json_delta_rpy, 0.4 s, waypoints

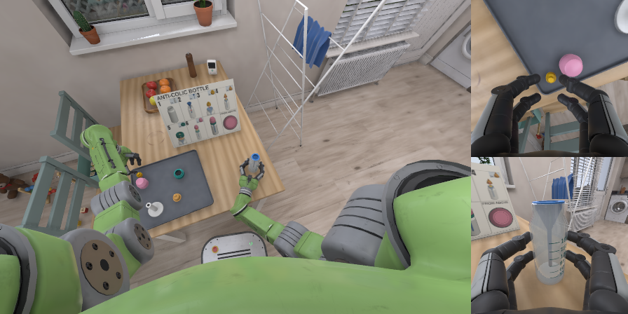R 488 -162 813, 90 -43 -6, -43 -90 0, 50, tips 18 -33 146, 18 33 146, -18 32 146, -18 -33 146. L 536 436 848, -1 -2 -100, -97 24 0, 28, tips 18 22 147, 18 -22 147, -18 -22 147, -18 22 147. Base. Camera 98 -8 1614, 48 -7 -87, -14 -99 0

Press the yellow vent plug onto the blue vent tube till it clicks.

{"right": {"position": {"x": 0.0, "y": 0.4, "z": -0.5}, "rotation": {"roll": 0.1, "pitch": 0.0, "yaw": 0.0}, "grip": 0.28, "thumb": {"thumb_x": 0.0, "thumb_y": 9.7, "thumb_z": -2.3}, "index": {"index_x": 0.0, "index_y": -14.9, "index_z": -3.4}, "middle": {"middle_x": 0.0, "middle_y": -15.0, "middle_z": -3.4}, "ring": {"ring_x": 0.0, "ring_y": 15.5, "ring_z": -3.5}}, "left": {"position": {"x": 2.7, "y": 30.1, "z": -28.6}, "rotation": {"roll": 0.9, "pitch": -0.5, "yaw": -3.5}, "thumb": {"thumb_x": 0.0, "thumb_y": -0.4, "thumb_z": -0.7}, "index": {"index_x": 0.0, "index_y": 0.4, "index_z": 0.3}, "middle": {"middle_x": 0.0, "middle_y": 0.4, "middle_z": 0.3}, "ring": {"ring_x": 0.0, "ring_y": -0.4, "ring_z": 0.3}}, "base": {"forward": 0.1, "left": 0.1, "turn_left": 0.0}}
